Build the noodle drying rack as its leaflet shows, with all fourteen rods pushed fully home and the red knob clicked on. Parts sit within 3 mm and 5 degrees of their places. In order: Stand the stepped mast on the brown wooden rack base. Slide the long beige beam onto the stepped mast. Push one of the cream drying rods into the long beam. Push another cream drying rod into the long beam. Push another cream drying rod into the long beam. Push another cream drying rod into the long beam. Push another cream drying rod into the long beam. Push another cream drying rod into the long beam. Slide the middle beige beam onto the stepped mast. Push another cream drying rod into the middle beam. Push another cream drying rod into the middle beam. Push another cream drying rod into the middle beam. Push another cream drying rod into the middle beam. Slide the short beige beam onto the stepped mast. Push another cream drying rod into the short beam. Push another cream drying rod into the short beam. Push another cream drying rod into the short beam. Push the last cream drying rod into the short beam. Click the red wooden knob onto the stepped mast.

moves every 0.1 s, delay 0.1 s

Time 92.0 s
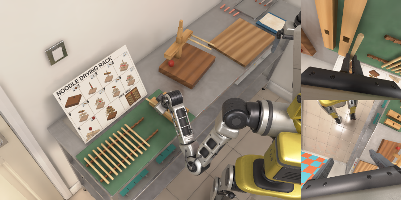C555 R634707449500600500401500517110e696684431 L510795448474587541436516425009e548787368

L535488546505498494500
L534488547506497496500
L534487546507497498500
L534487546508498499500
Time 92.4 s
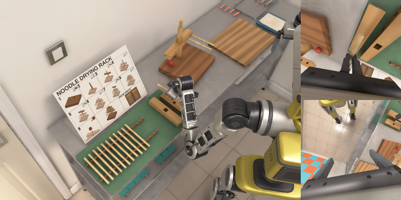C555 R634707449500600500401500517110e696684431 L525790467478586546440526424009e549790387

L535487545509498499500
L535487545509497500500
L535489545508497500500
L534490546508498500500
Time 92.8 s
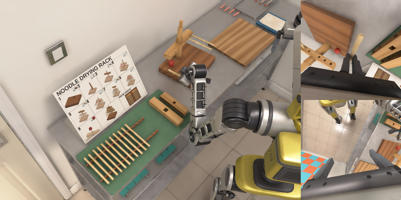C555 R634707449500600500401500517110e696684431 L542784489476579556444536425009e557789406

L533491546508498500500
L532493546507498499500
L532496546506498498500e518489530
L532498547505498498500
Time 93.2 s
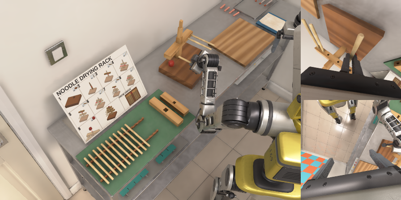C555 R634707449500600500401500517110e696684431 L556781509475573563447544427009e565786419

L532500547504499497500
L529501545504499497500
L514502536503500498500
L499502525
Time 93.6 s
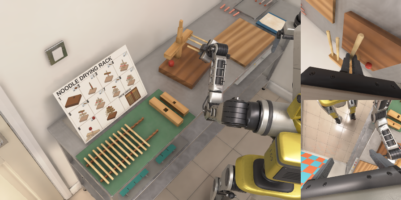C555 R635707449500600500401500517110e696684431 L567781528476571566450549429009e573779430

L492502514501500499500
L494502506
hold
L499500500
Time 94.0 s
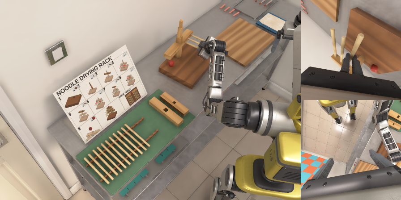C555 R634707449500600500401500517110e696684431 L565781532476571567450550429009e572778432

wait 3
L498500501
L496500502499500499500
L495499503
L495499503500500500500
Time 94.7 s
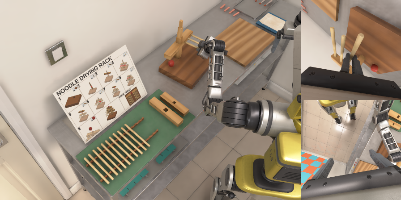C555 R634707449500600500401500517110e696684431 L564781532476571566451550429009e572777433

L496500504
L496500504
L495500504
L495500504
